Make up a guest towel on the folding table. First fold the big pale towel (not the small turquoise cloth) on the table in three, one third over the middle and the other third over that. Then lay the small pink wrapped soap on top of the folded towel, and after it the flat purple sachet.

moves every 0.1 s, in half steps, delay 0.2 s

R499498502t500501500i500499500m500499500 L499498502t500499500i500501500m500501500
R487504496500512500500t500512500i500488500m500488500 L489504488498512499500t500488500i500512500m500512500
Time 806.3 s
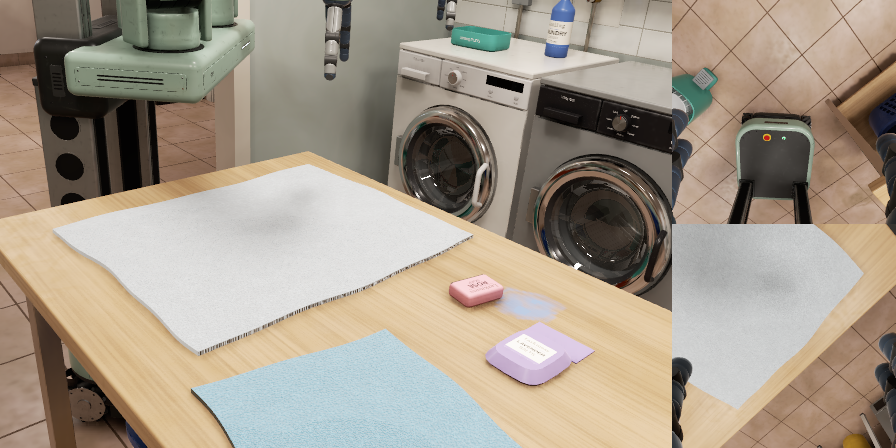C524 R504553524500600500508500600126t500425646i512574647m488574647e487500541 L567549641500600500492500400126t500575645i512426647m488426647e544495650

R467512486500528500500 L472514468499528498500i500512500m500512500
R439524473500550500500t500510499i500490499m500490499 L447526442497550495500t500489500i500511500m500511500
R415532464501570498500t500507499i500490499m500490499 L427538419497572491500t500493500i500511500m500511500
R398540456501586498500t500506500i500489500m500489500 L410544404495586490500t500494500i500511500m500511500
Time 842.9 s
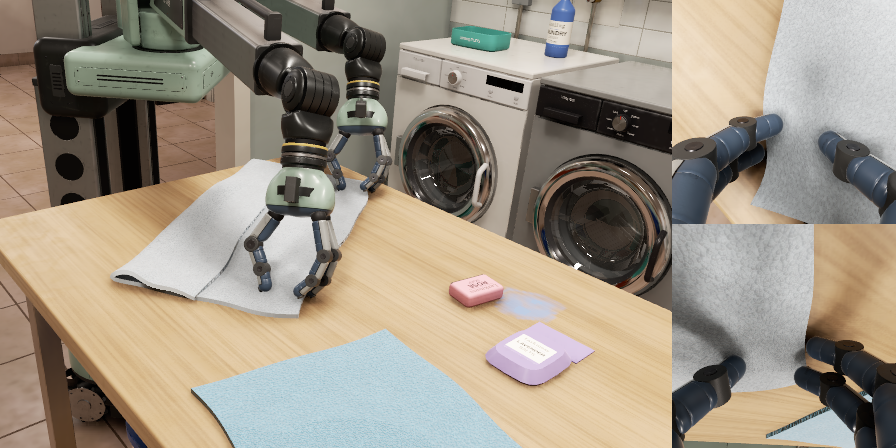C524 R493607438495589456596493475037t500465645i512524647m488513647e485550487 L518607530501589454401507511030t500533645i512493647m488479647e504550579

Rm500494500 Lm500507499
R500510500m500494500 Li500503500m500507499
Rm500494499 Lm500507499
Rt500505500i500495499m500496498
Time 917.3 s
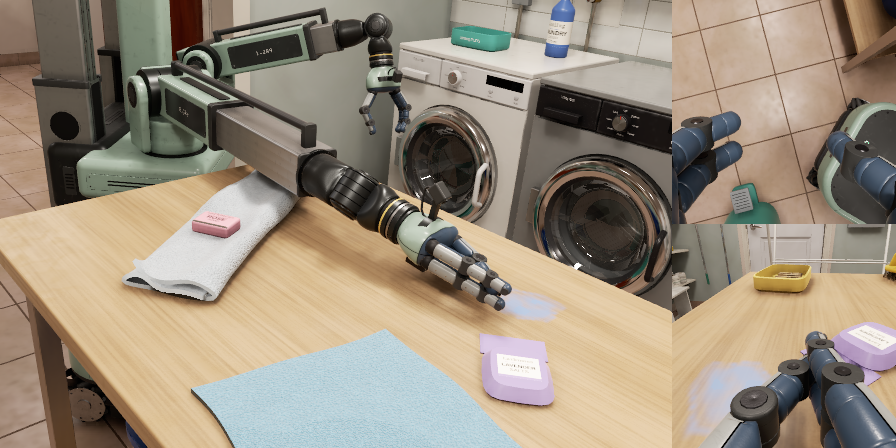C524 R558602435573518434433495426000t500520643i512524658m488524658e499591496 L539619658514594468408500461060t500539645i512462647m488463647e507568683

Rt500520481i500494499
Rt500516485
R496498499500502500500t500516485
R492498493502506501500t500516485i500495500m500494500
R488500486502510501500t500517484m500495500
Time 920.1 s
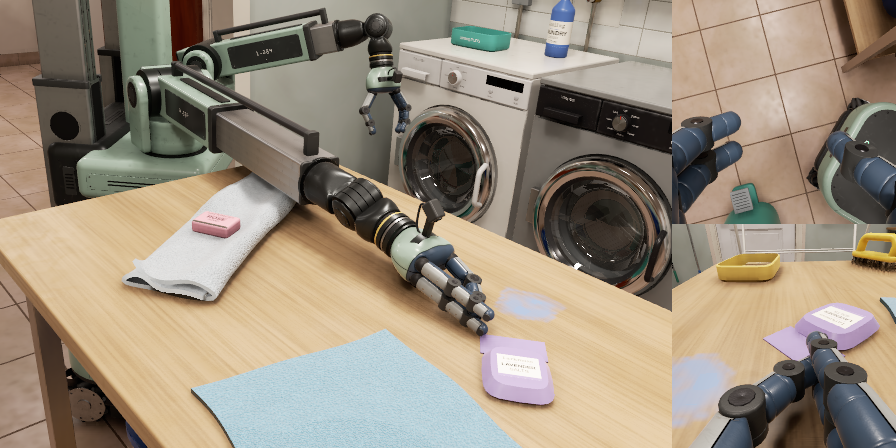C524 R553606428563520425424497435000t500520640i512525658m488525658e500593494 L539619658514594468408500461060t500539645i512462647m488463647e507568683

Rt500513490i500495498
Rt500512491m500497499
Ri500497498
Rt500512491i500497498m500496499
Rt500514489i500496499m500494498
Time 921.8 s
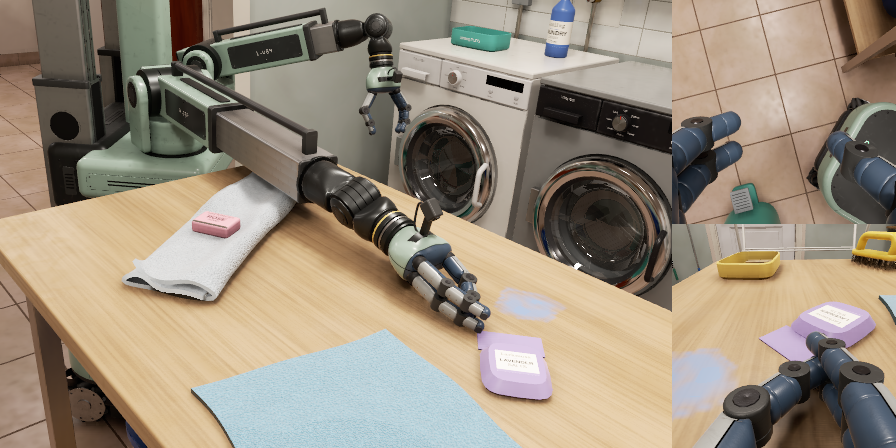C524 R552607430563521425424496435000t500523638i512524657m488522656e500593496 L539619658514594468408500461060t500539645i512462647m488463647e507568683

R493500510504500501500i500494499
Rt500507493i500495499
Rt500509492i500494498m500489498
Rt500507494i500494498m500493499
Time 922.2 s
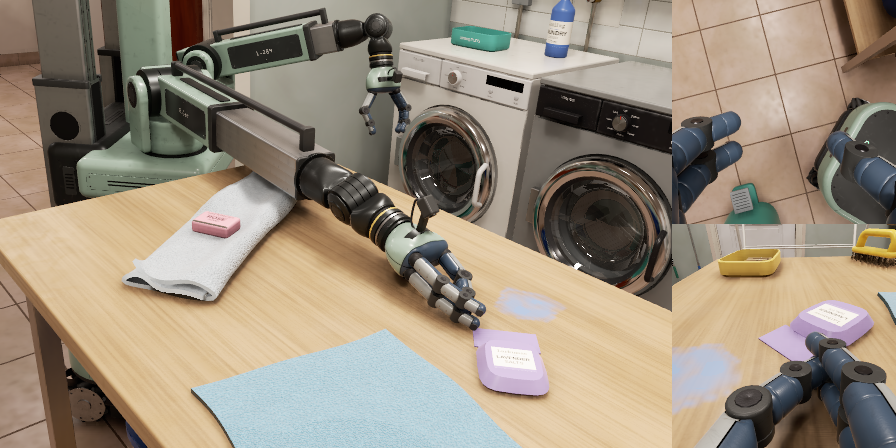C524 R551607431563523426424497435000t500523639i512524656m488523656e499592497 L539619658514594468408500461060t500539645i512462647m488463647e507568683

Rt500508494i500495499
Rt500510492
R500498500500500500500m500493498
R502496501t500508494i500495500
R502492499
R507490498t500508493
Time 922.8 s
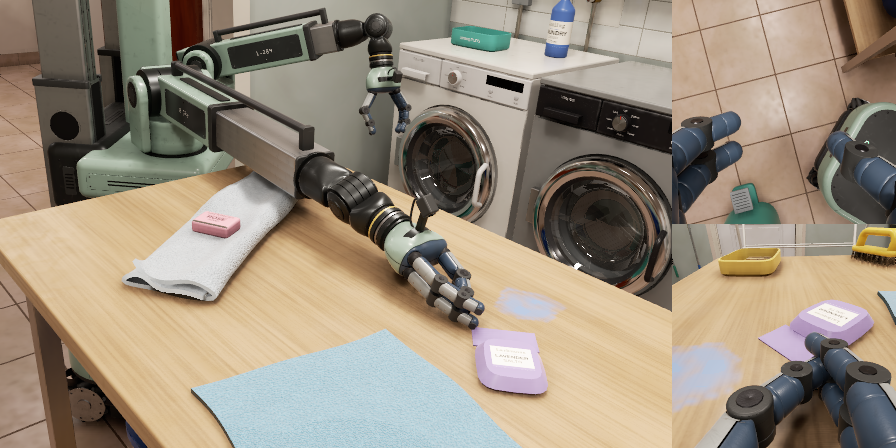C524 R551607431563523426424497435000t500524638i512524656m488523656e499592497 L539619658514594468408500461060t500539645i512462647m488463647e507568683

R512488495499500502500t500506494i500495500m500493499
R515492492t500508492
R515498492499498502500t500509491m500493500
R511504493t500507494i500495499
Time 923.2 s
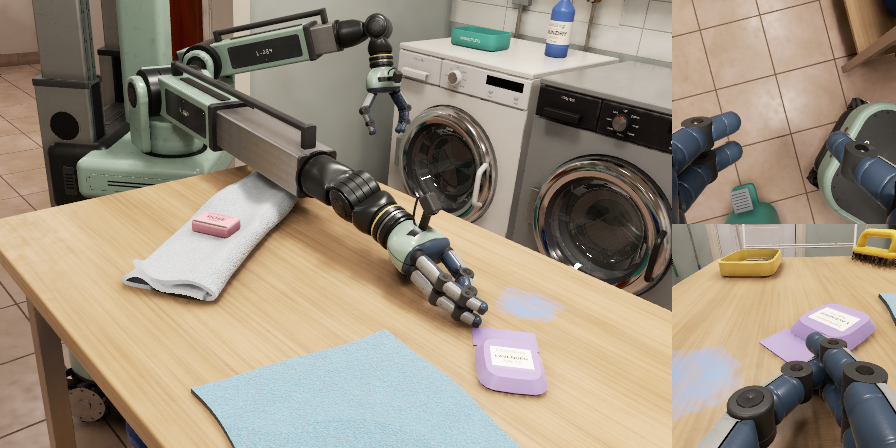C524 R553606430563523426424496435000t500524638i512524657m488523656e500591496 L539619658514594468408500461060t500539645i512462647m488463647e507568683

R505506497t500509493i500494499
R502504499t500507494i500495499m500493499
Rt500509493
Rt500507494m500493498
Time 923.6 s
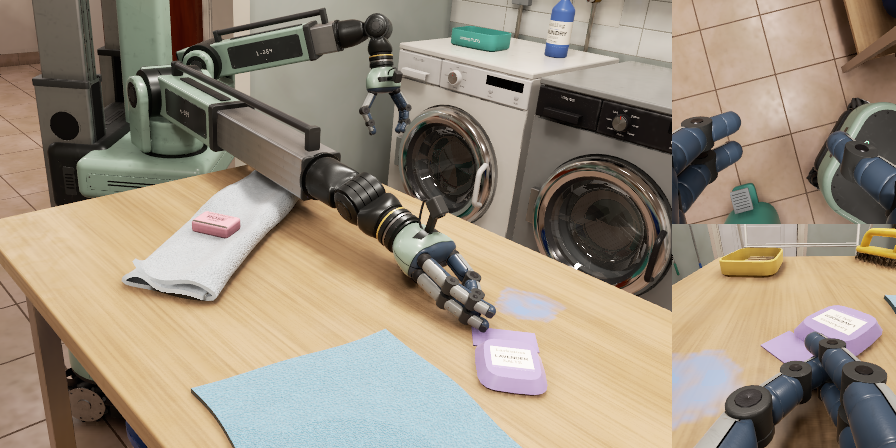C524 R554606429563523426425496434000t500524639i512523656m488523656e501592495 L539619658514594468408500461060t500539645i512462647m488463647e507568683

Rt500508494
Rt500508493m500493499
Rt500509493i500495500
Rt500507494
R499500502t500510490
Rt500510491i500495499
Rt500507494i500494499
R499502504t500507494i500495499
R496500507t500509493i500495499
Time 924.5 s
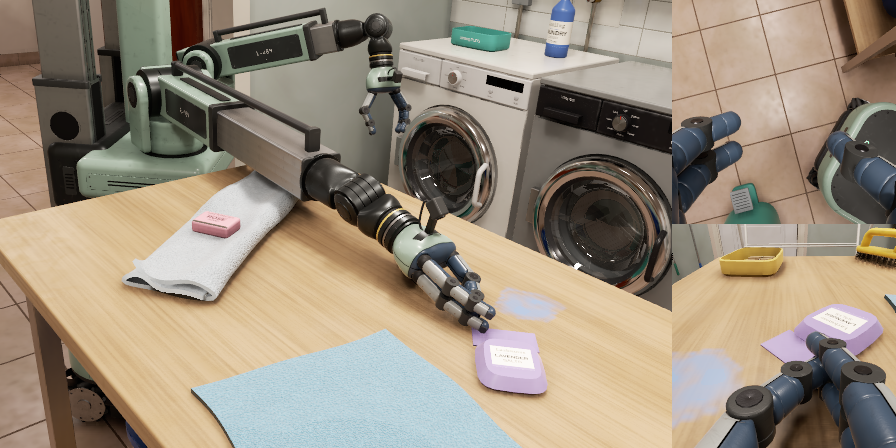C524 R554607430563523426425496434000t500524638i512524656m488523656e501592495 L539619658514594468408500461060t500539645i512462647m488463647e507568683

R493500510t500508493
R490502514t500507494i500495499
R486500519t500509493
R482500524501500502500t500510491i500495499
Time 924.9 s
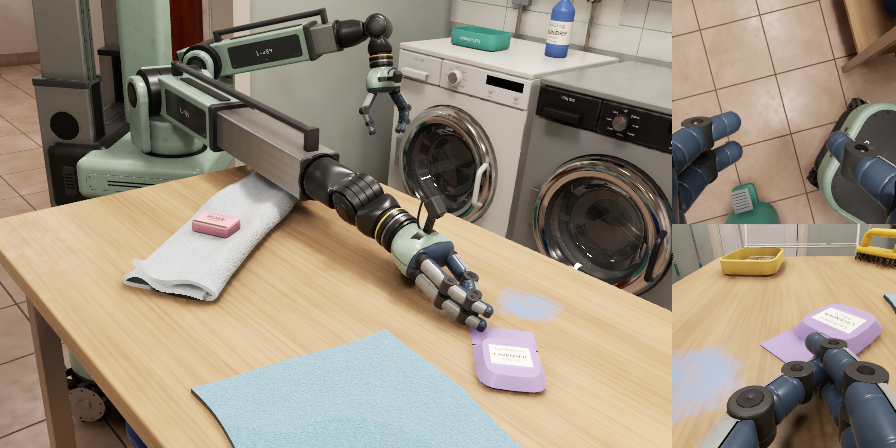C524 R553607431563523426425496434000t500524638i512524656m488523656e500592496 L539619658514594468408500461060t500539645i512462647m488463647e507568683

R478500531t500508493m500493498
R474502536
R471500541504500501500t500508494
R467500546t500508493
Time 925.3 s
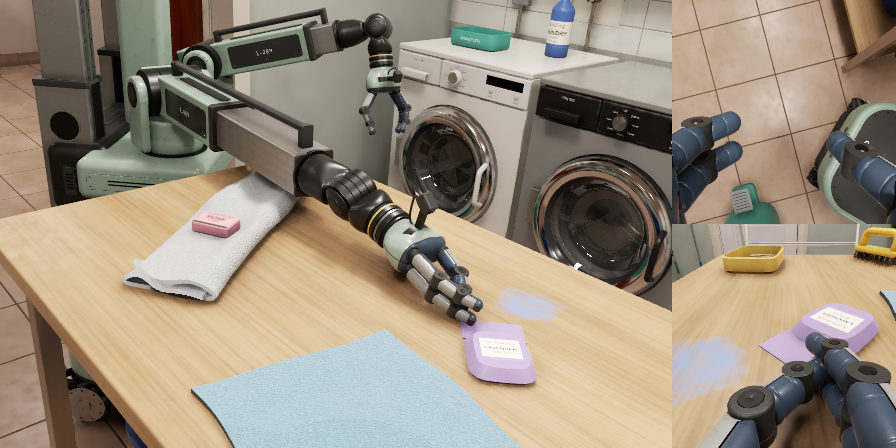C524 R550607435563524426425495434000t500525638i512524656m488523656e497592500 L539619658514594468408500461060t500539645i512462647m488463647e507568683

R462500549506500502500t500506495
R459500552t500507494m500493499
R458500554503500503500m500493500
R458500556503500503500t500507493
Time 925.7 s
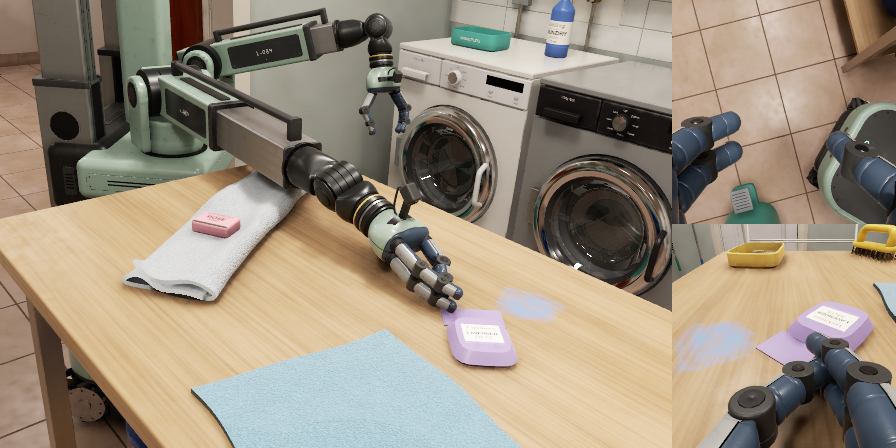C524 R545607442563525427425496434000t500525638i512524656m488523655e492591507 L539619658514594468408500461060t500539645i512462647m488463647e507568683

R458500556503500503500m500492500
R458498556505500504500m500490499
R458498556m500488498
R458498554i500495500
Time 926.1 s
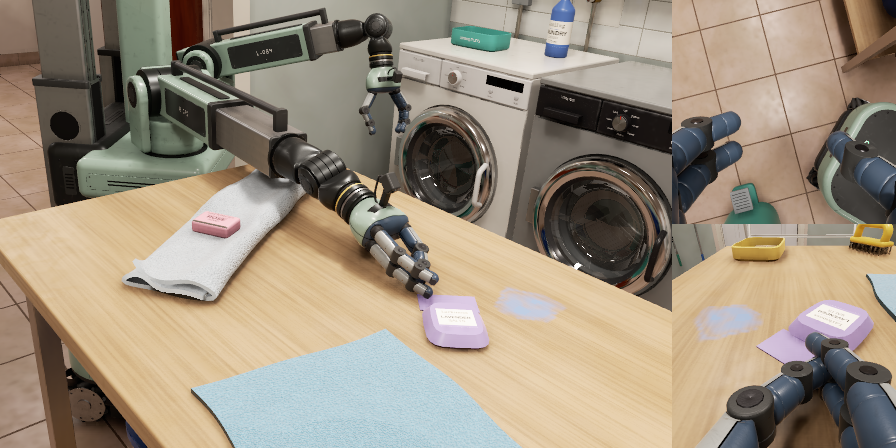C524 R538606450563527427425495434000t500524638i512524656m488524656e486590516 L539619658514594468408500461060t500539645i512462647m488463647e507568683

R461498551504500501500t500508494m500491498
R465498546504500501500t500508494m500493498
R468496543t500509493
R472498535504502501500t500509492
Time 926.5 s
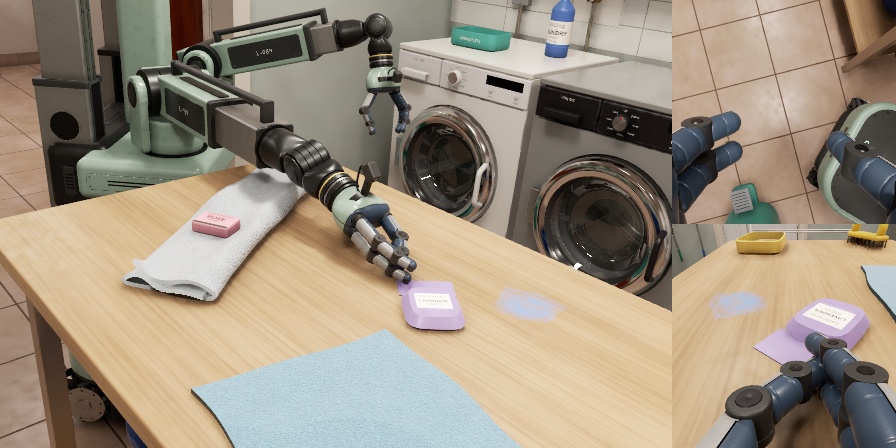C524 R532606459563529428425496434000t500524638i512524656m488522656e480589523 L539619658514594468408500461060t500539645i512462647m488463647e507568683

R479498529t500507493m500493499
R485498521t500508493m500493500
Rt500509493i500495499
Rt500507495
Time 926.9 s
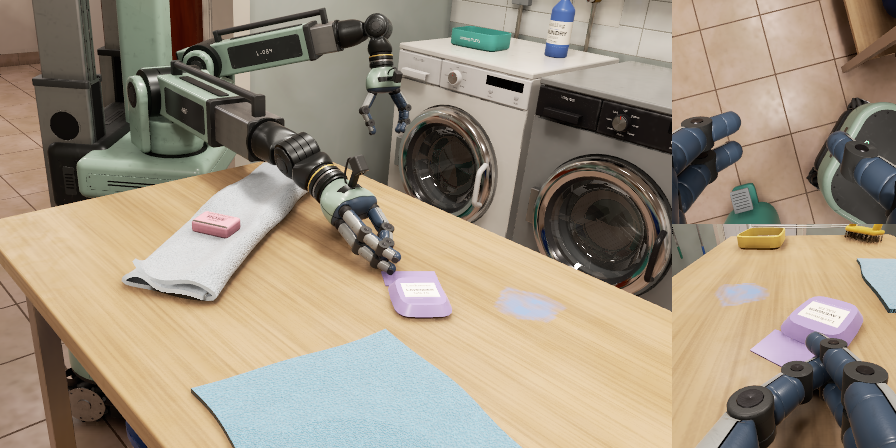C524 R528606463562530427425496434000t500524638i512524656m488523656e476588528 L539619658514594468408500461060t500539645i512462647m488463647e507568683

hold
Rt500508494m500492498
Rt500509493m500489497
Rm500492498
R501486498501502502500t500506495m500493499
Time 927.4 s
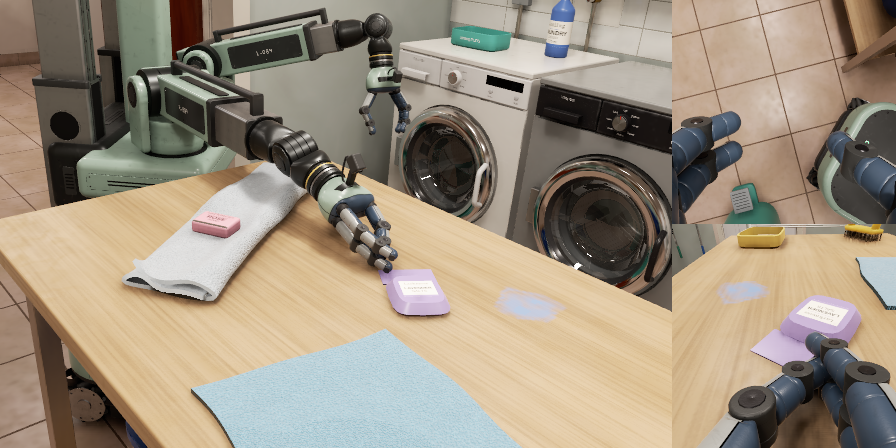C524 R528606464562530427425496434000t500525638i512524656m488523656e476588529 L539619658514594468408500461060t500539645i512462647m488463647e507568683

R502470494503506503500i500494500
R507454483506514506500t500506494
R513444471510526507500i500494500m500492500
R518450462514536510500
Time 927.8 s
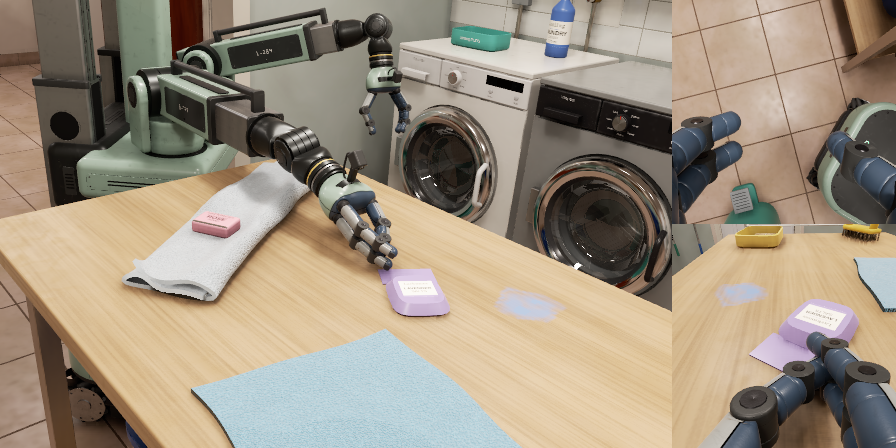C524 R528603463559533426423496436000t500525638i512525656m488524656e477585529 L539619658514594468408500461060t500539645i512462647m488463647e507568683

R518460453515542513500i500495499
R518474449515546513500t500507494i500494499
R518484447515548513500i500495499m500490498
R518490447515550513500m500493499
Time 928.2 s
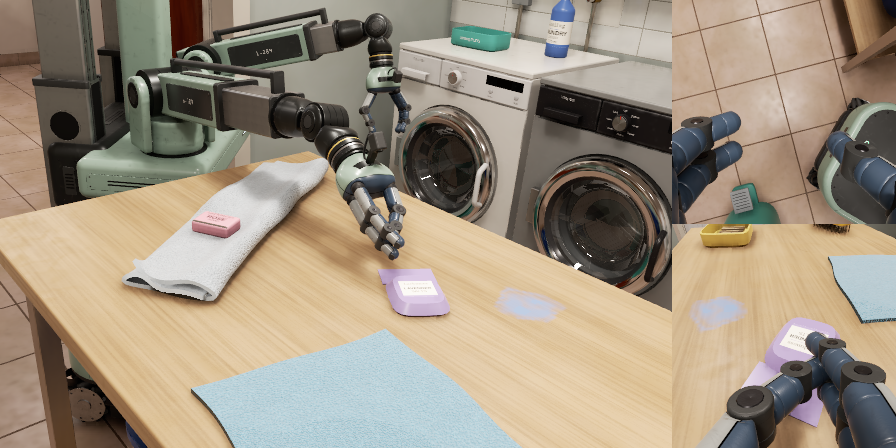C524 R530597456542542420412495452000t500524639i512524656m488524657e490575525 L539619658514594468408500461060t500539645i512462647m488463647e507568683

R518492447517550514500t500509493m500490498
R519494451515544513500m500490497
R517494459513538512500t500509494m500493498
R513496472508526509500t500509493i500495500
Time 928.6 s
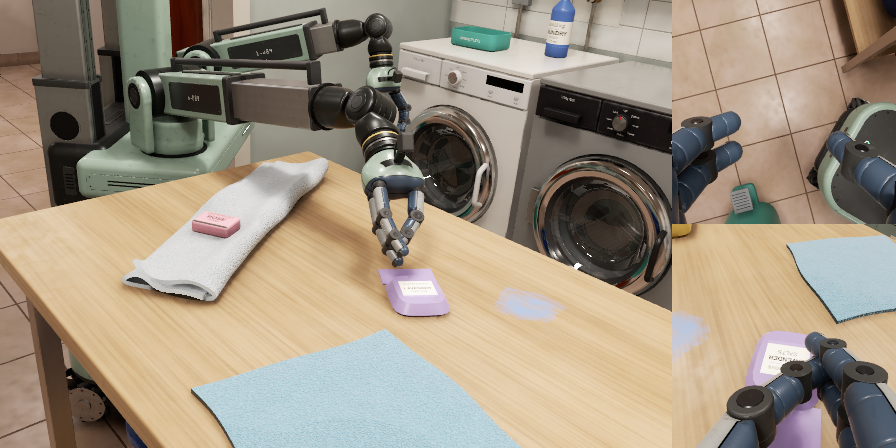C524 R533597447517552416403492476000t500524639i512524656m488522656e506569517 L539619658514594468408500461060t500539645i512462647m488463647e507568683

R507496485505516506500t500507495
Rt500507493i500492499m500493499
Rt500507494i500493499m500493500
R500498500i500494499
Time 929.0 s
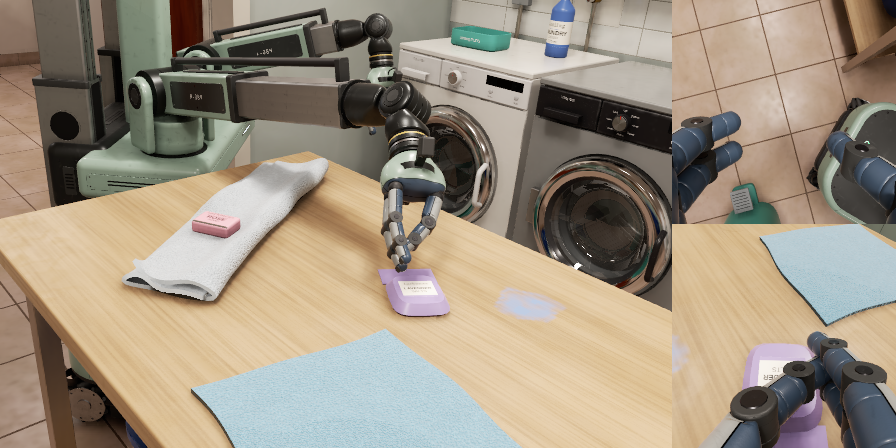C524 R534597444505555417402489487000t500525639i512525657m488523656e514567513 L539619658514594468408500461060t500539645i512462647m488463647e507568683

Ri500494498
Rt500508494i500493498
Ri500495499m500489498
Ri500495500m500492499
Rm500489497
Rm500492498
hold
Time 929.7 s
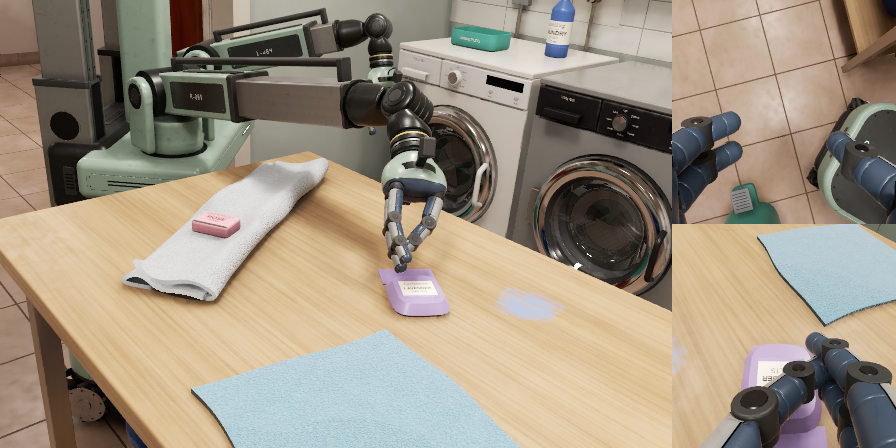C524 R534597444504556417401489487000t500525639i512525656m488523656e514567512 L539619658514594468408500461060t500539645i512462647m488463647e507568683

Ri500494500m500493499
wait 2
Rt500504496i500496499m500498500
Rt500487508i500504500m500506501
Rt500455518i500522499m500522501
Rt500422515i500544494m500544494
Rt500414500i500544491m500543491
Rt500436488i500528492m500530490
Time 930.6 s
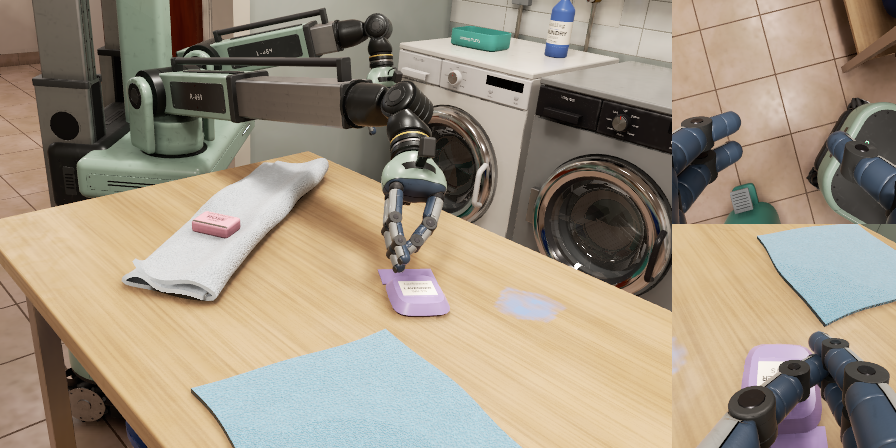C524 R534597444504556417401489487020t500500652i512537657m488537657e514567512 L539619658514594468408500461060t500539645i512462647m488463647e507568683

Rt500468490i500514495m500517494
Rt500487494i500510496m500512495
Ri500507496m500509496
R498500499t500505500i500496497m500496497
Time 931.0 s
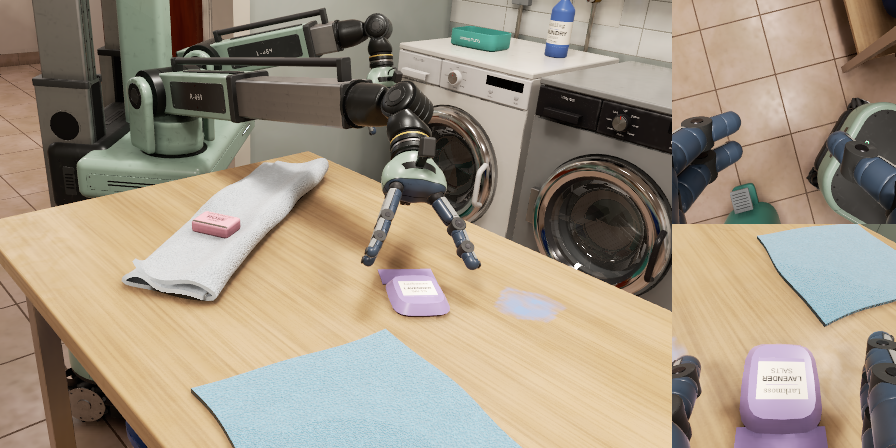C524 R534597444504556417401489487126t500425646i512570650m488570650e514567512 L539619658514594468408500461060t500539645i512462647m488463647e507568683

R499506498t500511501i500489498m500490498
R499514496t500511500
R499518496t500509500i500492499m500495498
R500520494t500507500i500490500m500492499
